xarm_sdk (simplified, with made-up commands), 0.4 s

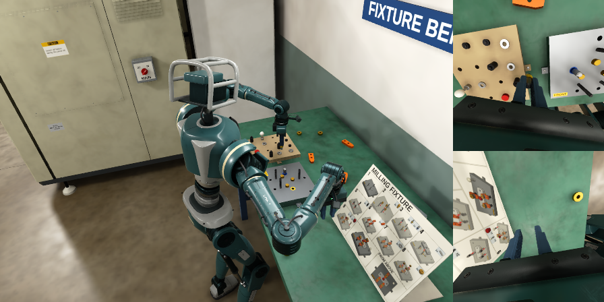R 271 -429 153, -1 0 -100, -95 32 1, 27. L 456 89 133, 0 1 -100, -65 -76 0, 11. Base. Camera -402 -1025 1085, 35 74 -57, 86 -50 -11
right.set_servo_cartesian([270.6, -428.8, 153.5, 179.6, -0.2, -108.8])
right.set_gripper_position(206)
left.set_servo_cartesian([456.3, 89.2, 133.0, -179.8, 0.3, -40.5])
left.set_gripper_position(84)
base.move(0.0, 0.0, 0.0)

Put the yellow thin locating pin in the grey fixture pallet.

right.set_servo_cartesian([270.7, -428.9, 153.4, 179.6, -0.2, -108.8])
left.set_servo_cartesian([411.4, -4.3, 132.8, -180.2, 0.3, -44.0])
left.set_gripper_position(0)
base.move(-0.2, 0.0, 0.0)
